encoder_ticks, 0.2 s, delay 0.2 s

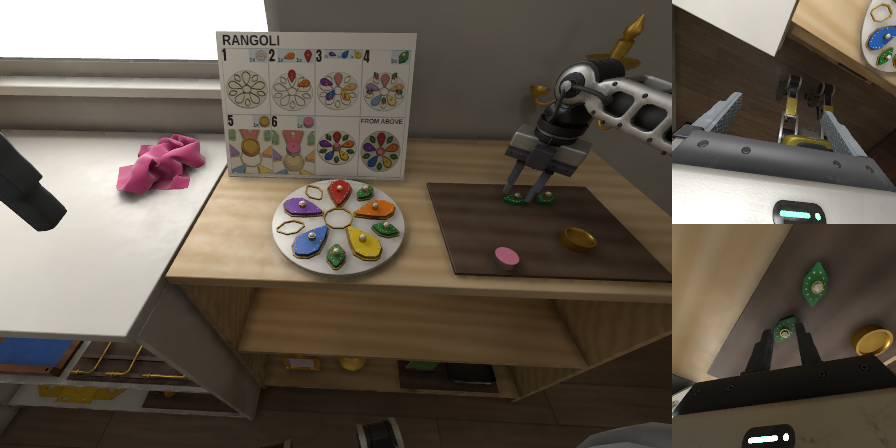R joints 75 65 -72 74 -97 93 -120, 478 -464 36, 0 0 -100, -79 -61 0, 32. L joints 127 60 -85 124 -52 109 -108, 282 219 264, 0 0 -100, 0 -100 0, 110. Torso joints 330. Base. Head -10 46. Camera 119 -14 385, 68 -12 -72, -17 -98 0
2906,2785,1227,2888,941,3104,684,32,3499,2726,1082,3455,1459,3287,815,110,330,0,0,2048,1935,2572

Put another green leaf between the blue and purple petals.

2899,2785,1226,2887,940,3096,682,32,3499,2726,1082,3455,1459,3286,815,110,330,0,0,2048,1936,2571
